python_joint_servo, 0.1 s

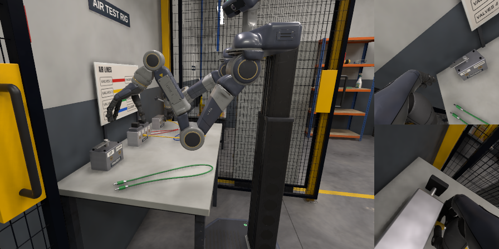R joints 21 62 63 38 -62 -61 47, 529 -602 39, 18 24 -95, -8 -96 -26, 0, tips 14 36 105, 19 56 108, 6 46 63, -10 43 55, -22 42 51. L joints 6 40 2 111 4 -114 -5, 496 237 263, 0 0 -100, -100 0 0, 96, tips 15 12 123, 21 -106 124, 4 -106 125, -13 -107 122, -28 -104 102. Torso joints 620. Base. Camera 209 941 430, 9 -96 -26, -100 -9 0
right.servo_j([0.370, 1.075, 1.107, 0.667, -1.080, -1.059, 0.815])
right.gripper.move(0.000)
right.move_thumb(0.014, 0.036, 0.105)
right.move_index(0.019, 0.056, 0.108)
right.move_middle(0.006, 0.046, 0.063)
right.move_ring(-0.010, 0.043, 0.055)
right.move_little(-0.022, 0.042, 0.051)
left.servo_j([0.112, 0.701, 0.030, 1.933, 0.072, -1.993, -0.089])
left.gripper.move(0.096)
left.move_thumb(0.015, 0.012, 0.123)
left.move_index(0.021, -0.106, 0.124)
left.move_middle(0.004, -0.106, 0.125)
left.move_ring(-0.013, -0.107, 0.122)
left.move_little(-0.028, -0.104, 0.102)
torso.move(0.620)
base.move(0.000, 0.000, 0.000)

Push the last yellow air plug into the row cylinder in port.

right.servo_j([0.364, 1.072, 1.108, 0.680, -1.068, -1.057, 0.801])
right.move_thumb(0.020, 0.056, 0.092)
right.move_index(0.024, 0.036, 0.093)
right.move_ring(-0.010, 0.044, 0.055)
left.servo_j([0.111, 0.702, 0.029, 1.930, 0.071, -1.991, -0.089])
base.move(0.000, 0.000, 0.001)
